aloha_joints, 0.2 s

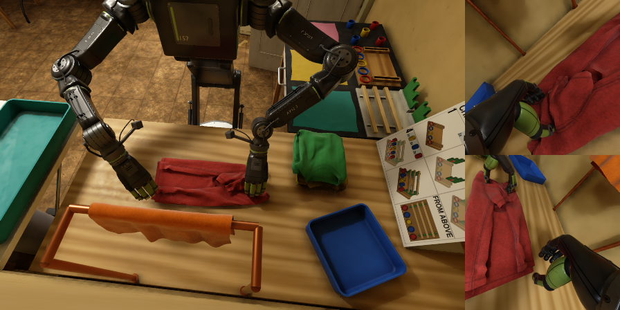R joints 65 36 -72 81 77 -54 -13, 573 -114 92, 0 0 -100, 61 79 0, 36, tips 15 22 124, 21 72 125, 4 72 125, -13 73 122, -28 75 109. L joints 81 52 -115 106 32 -48 83, 499 229 21, 0 0 -100, -100 4 0, 60, tips 15 -10 124, 21 -84 125, 4 -84 125, -12 -85 122, -27 -87 109. Torso joints 443. Base. Camera 862 196 812, -51 -5 -86, -9 100 0
[1.420, 0.904, -2.003, 1.853, 0.557, -0.843, 1.444, 0.62, 0.015, -0.010, 0.124, 0.021, -0.084, 0.125, 0.004, -0.084, 0.125, -0.012, -0.085, 0.122, -0.027, -0.087, 0.109, 1.141, 0.620, -1.251, 1.411, 1.347, -0.935, -0.220, 0.37, 0.015, 0.022, 0.124, 0.021, 0.072, 0.125, 0.004, 0.072, 0.125, -0.013, 0.073, 0.122, -0.028, 0.075, 0.109, 0.443, 0.000, 0.000, 0.000]

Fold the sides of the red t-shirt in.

[1.415, 0.900, -2.003, 1.847, 0.554, -0.841, 1.446, 0.62, 0.015, -0.009, 0.124, 0.021, -0.084, 0.126, 0.004, -0.084, 0.125, -0.012, -0.084, 0.122, -0.027, -0.087, 0.110, 1.141, 0.620, -1.251, 1.411, 1.347, -0.935, -0.220, 0.37, 0.015, 0.021, 0.124, 0.021, 0.072, 0.125, 0.004, 0.072, 0.125, -0.013, 0.073, 0.122, -0.028, 0.075, 0.109, 0.443, 0.000, 0.000, 0.000]
